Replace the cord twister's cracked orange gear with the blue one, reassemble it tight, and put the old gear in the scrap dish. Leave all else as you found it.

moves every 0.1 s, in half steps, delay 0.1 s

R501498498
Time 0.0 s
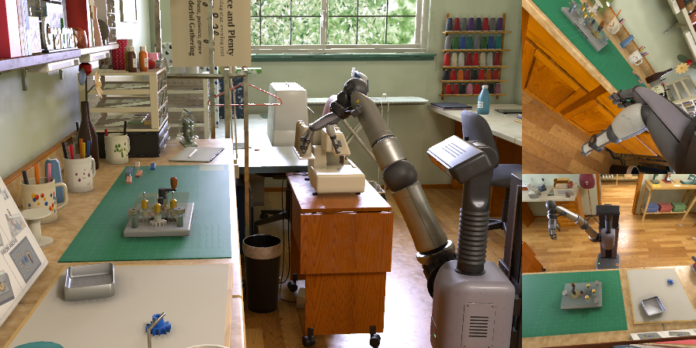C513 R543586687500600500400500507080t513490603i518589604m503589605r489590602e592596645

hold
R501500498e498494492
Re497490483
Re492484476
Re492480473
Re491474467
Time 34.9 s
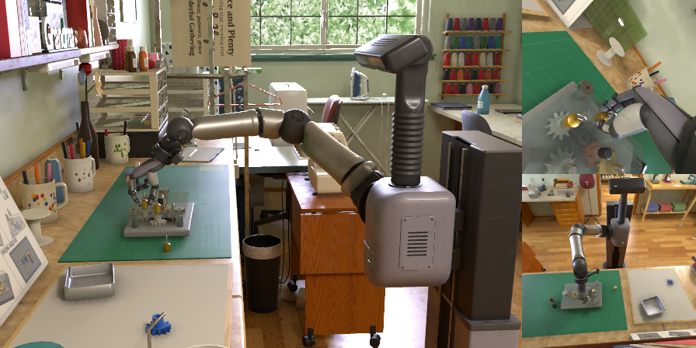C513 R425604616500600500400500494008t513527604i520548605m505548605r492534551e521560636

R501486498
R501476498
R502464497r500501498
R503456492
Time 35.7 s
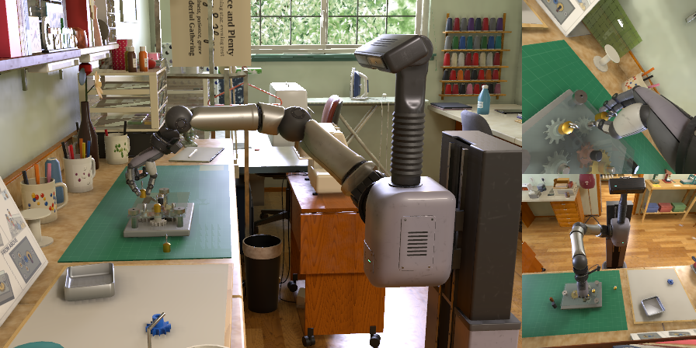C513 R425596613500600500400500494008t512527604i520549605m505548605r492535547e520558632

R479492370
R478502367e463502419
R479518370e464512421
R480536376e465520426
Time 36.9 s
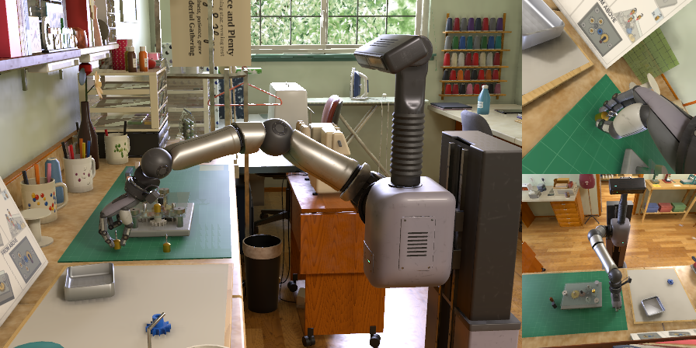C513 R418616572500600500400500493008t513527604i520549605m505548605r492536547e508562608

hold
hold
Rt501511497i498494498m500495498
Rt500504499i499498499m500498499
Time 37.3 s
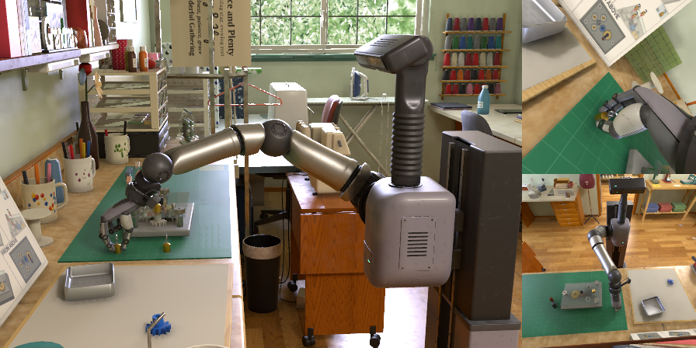C513 R418618573500600500400500493008t513527604i520548605m505548605r492536547e508563608

Rt500499500i500501500m500501500
Rt500498500i501502500m500502500
Rt500497500i500503500m500503500
Rt500496500i500504500m500504500
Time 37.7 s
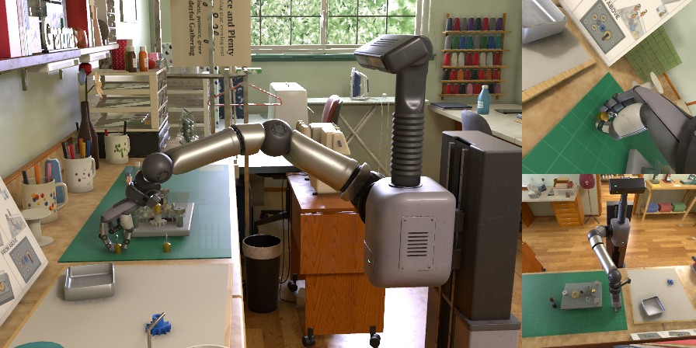C513 R418618573500600500400500493012t512525604i520550605m505550605r492536547e508563608

Rt500491500i500511500m500512500r500499504
Rt500494500m500510500r500498505
Ri500507500r500498506
Rm501502500r500499505
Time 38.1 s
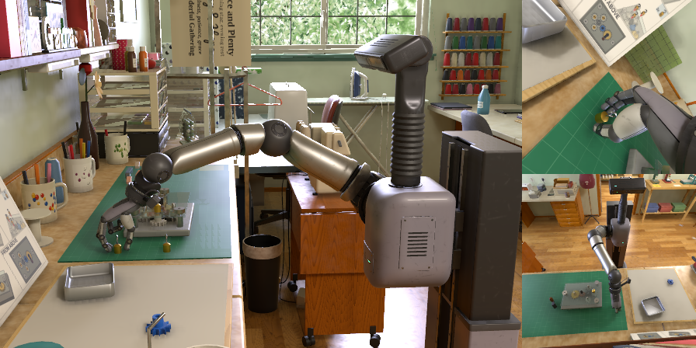C513 R418618573500600500400500493028t512518604i520559605m505559605r492535550e508563608

Rr500500504
hold
R502494497
R502472497
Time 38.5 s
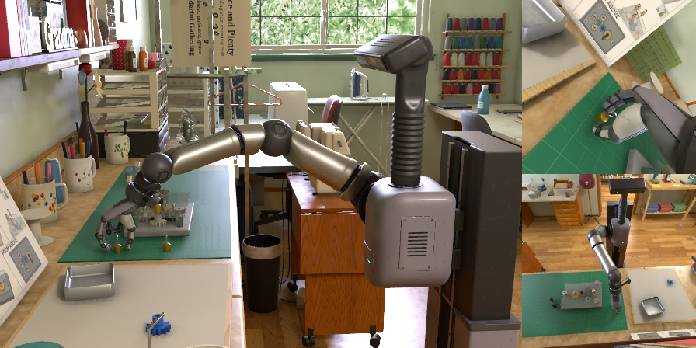C513 R418618573500600500400500493031t512517604i520562605m505561605r492534555e508563608

R501444498
R503412502
R508394510
R521390533e525470524
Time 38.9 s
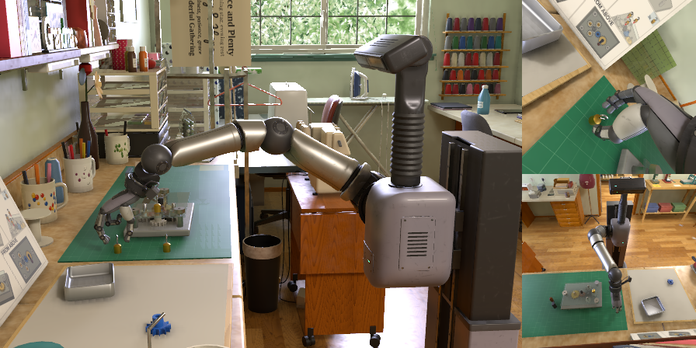C513 R417611573500600500400500493031t512517604i520562605m506561605r492534555e508561607

R535400562
R550428594
R559458612
R563482622
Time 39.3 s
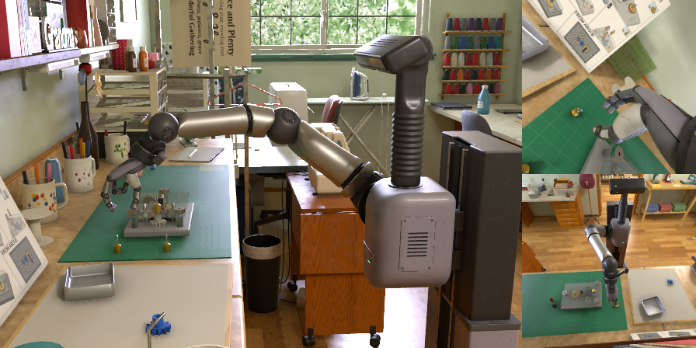C513 R422595581500600500400500493031t512517604i520562605m506561605r492534555e514555614

R562494619
R553498603e557500587
R545500581501500498500e545506569
R528500548
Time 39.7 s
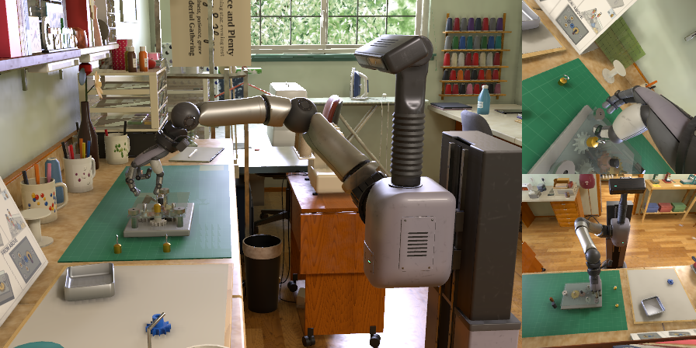C513 R431593601499600500400499493031t512517604i520562605m506561605r492534555e525552631

R514498522
hold
hold
hold
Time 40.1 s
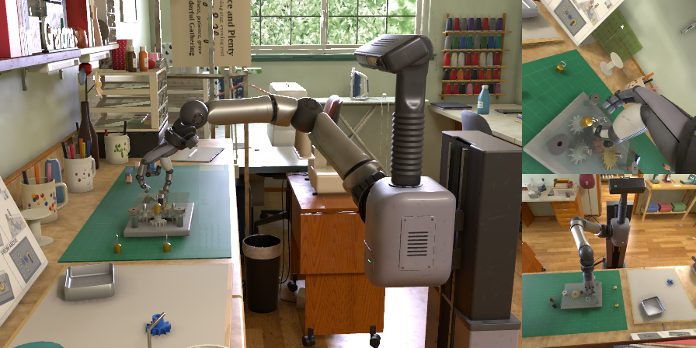C513 R435593608500600500400500493031t512517604i520562605m506561605r492534555e528553636

R503524499
R503548499500502500500
R503564499
R501560498
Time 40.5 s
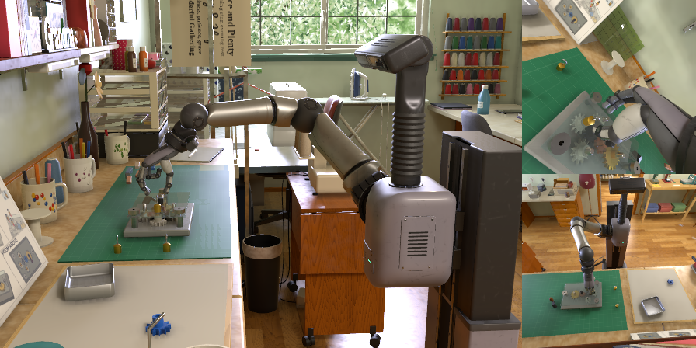C513 R435596608500600500400500493031t512517604i520562605m506561605r492534555e528553636

R501540498
R501520498
R501506498
hold
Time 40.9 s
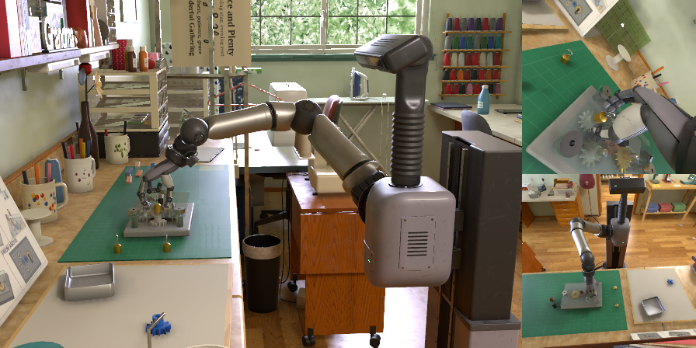C513 R435604608500600500400500494031t512517604i520562605m506561605r492534555e528554637

hold
hold
Rt500504500i500495500m500496500
hold
Ri500495500m500496500
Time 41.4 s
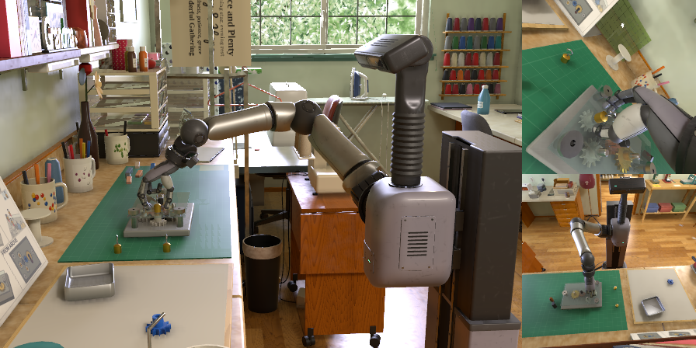C513 R435604608500600500400500494028t512519604i520559605m506559605r492534555e528554637

Rt500503500i500495500m500496500
Rt500503500i500495500m500496500
Rt500503500i500495500m500496500
Rt500503500i500495500m500495500
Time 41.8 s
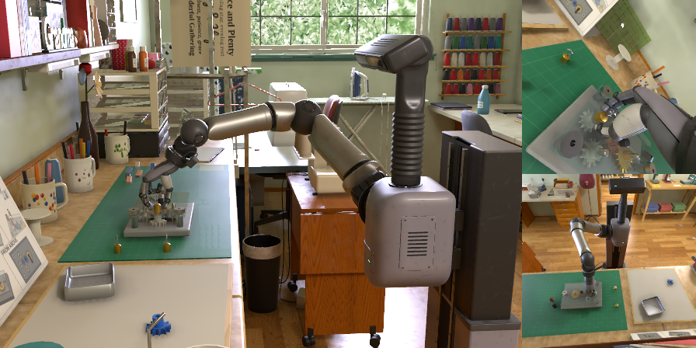C513 R435604608500600500400500494018t512523604i520553605m506554605r492534555e528554637

Rt500503500i500495500m500496500
Rt500503500i500495500m500495500
Rt500504500i500499499m500495500
Rt501500500i499498499m500499500
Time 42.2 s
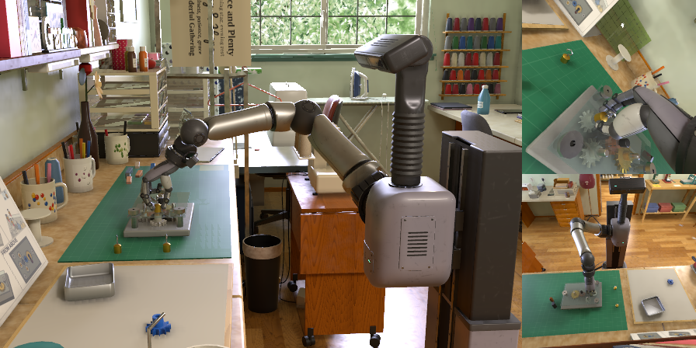C513 R435604608500600500400500494012t512525604i521549606m506550605r492534555e528554637

Rt501506498i499495498m500498498
Rt501512496i498492498m499496497r500500497
hold
hold
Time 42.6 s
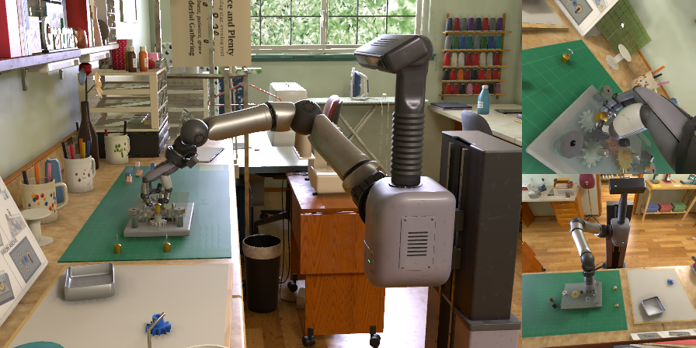C513 R435604608500600500400500494010t512526604i520549605m505549604r492534554e528554637

Rm500495499r500500498
R501492498t502511497i499492497m500495498r500500498
R501482498t502512497r500500498
R501472498r500500498
R502462497t502513496i498492497r500500498
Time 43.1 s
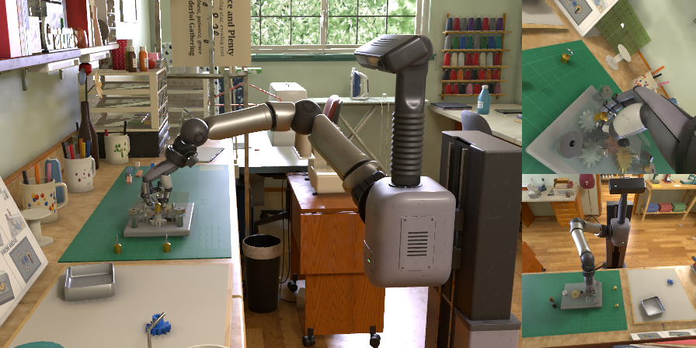C513 R435604608500600500400500494009t512526604i521548605m505548605r492534551e528554637

R502460482t502514495m500495498r500500498
R499462456r500501498
R494470423t501515495i498491497e480486458
R489482394m500494497
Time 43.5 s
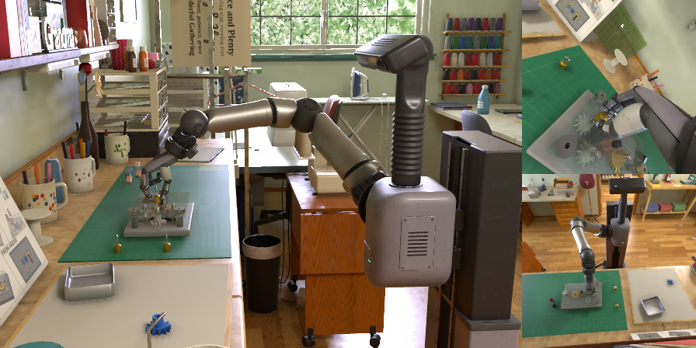C513 R435598606500600500400500494008t512527604i521548605m505548605r492534548e528553635

R488498378r500501499
R488516371t502515495
R488540381
R492570401
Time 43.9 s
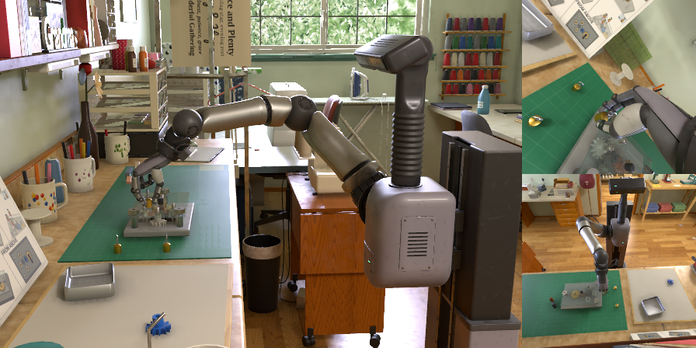C513 R433597588500600500400500494008t511527604i521548605m505548605r492536547e523550624

R494588431e469516460
R498592460
R500580483
R502560494
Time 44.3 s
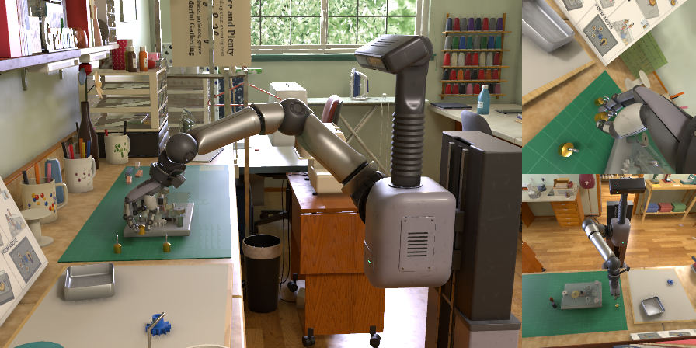C513 R431609574500600500400500494008t511527604i521548605m505548605r492536547e517552615

R504538498t504515495
R504520498
hold
hold
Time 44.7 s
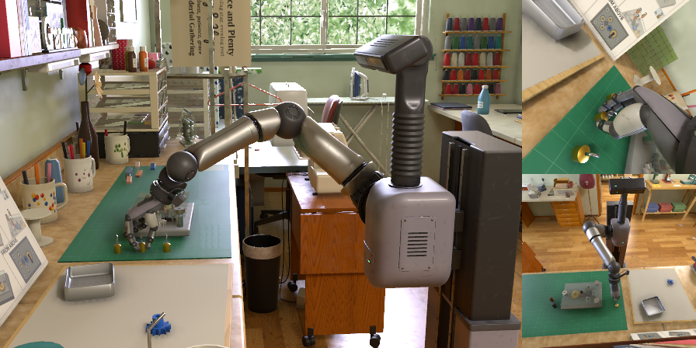C513 R431618574500600500400500494008t512527604i521548606m505548605r492536547e516553614

hold
Rt501508498i498495499m500497499
Rt499500500i500499500m500499500
Rt500498500i500501500m500502500
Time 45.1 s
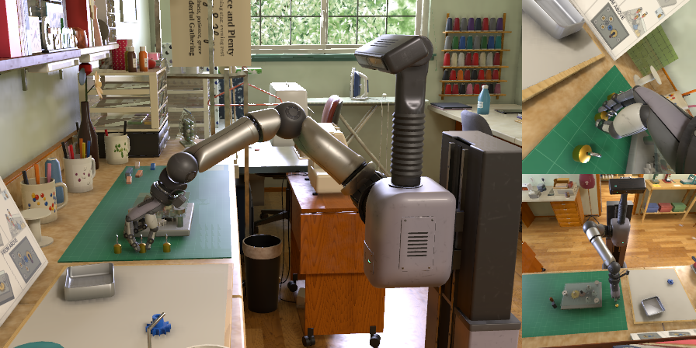C513 R431618574500600500400500494008t513527604i521548606m505548605r492536547e516553614

Rt500498500i500503500m500503500
Rt500497500i500504500m500504500
Rt500493500i500511499m500509500r500499502
Rt500492500i499510499m500509500r500499504
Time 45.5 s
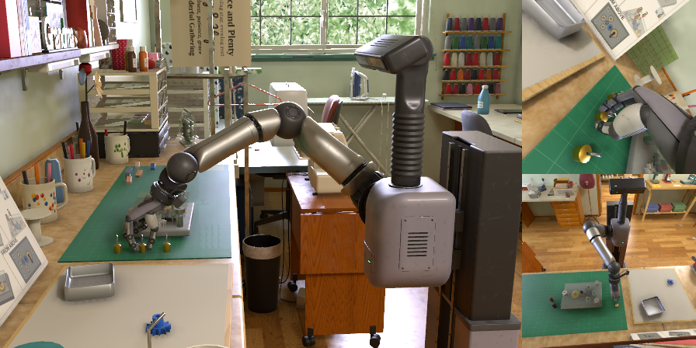C513 R431618574500600500400500494014t512524604i521551606m506551605r492536547e516553614

Rt501496500r500500505
Ri499503500r500499505
Rr500499504
Rr500499503
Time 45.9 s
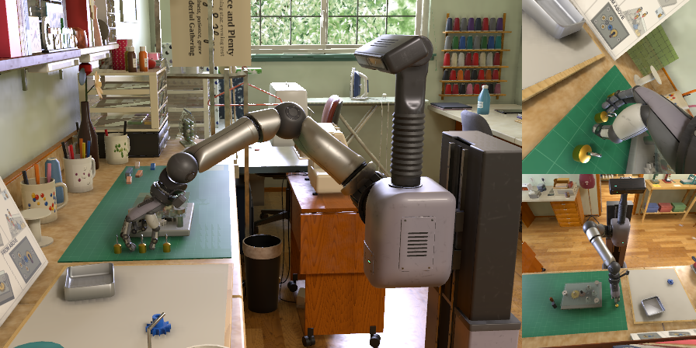C513 R431618574500600500400500494029t513518604i520560605m506560605r492535552e516553614

hold
R501484498r500500501
R501458498
R503426502
